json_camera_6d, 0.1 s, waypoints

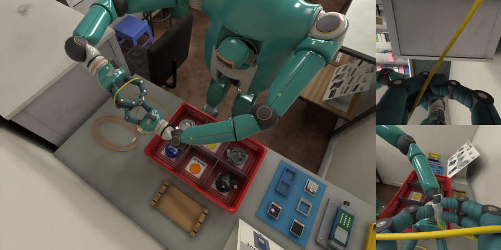R -147 -73 609, 74 64 19, -44 68 -60, 9, tips 0 -15 128, 12 11 130, -12 12 131. L -229 -78 725, -83 -55 13, -55 74 -37, 0, tips 0 -1 125, 12 4 128, -12 4 128. Base. Camera 1620, -1 -45 -89
{"right": {"position": [-0.147, -0.073, 0.609], "rotation": [0.509, -0.360, -0.782, -0.436, 0.675, -0.595], "gripper": 0.009, "thumb": [0.000, -0.015, 0.128], "index": [0.012, 0.011, 0.130], "middle": [-0.012, 0.012, 0.131]}, "left": {"position": [-0.229, -0.078, 0.725], "rotation": [-0.108, 0.379, 0.919, -0.553, 0.745, -0.373], "gripper": 0.000, "thumb": [0.000, -0.001, 0.125], "index": [0.012, 0.004, 0.128], "middle": [-0.012, 0.004, 0.128]}, "base": [0.000, 0.000, 0.000]}

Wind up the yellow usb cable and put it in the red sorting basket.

{"right": {"position": [-0.127, -0.100, 0.628], "rotation": [0.450, -0.317, -0.835, -0.372, 0.783, -0.498], "gripper": 0.000, "thumb": [0.000, -0.014, 0.127], "index": [0.012, 0.008, 0.129], "middle": [-0.012, 0.009, 0.128]}, "left": {"position": [-0.229, -0.078, 0.725], "rotation": [-0.106, 0.382, 0.918, -0.551, 0.746, -0.374], "gripper": 0.000, "thumb": [0.000, -0.013, 0.115], "index": [0.012, 0.016, 0.119], "middle": [-0.012, 0.015, 0.120]}, "base": [0.001, 0.000, 0.000]}
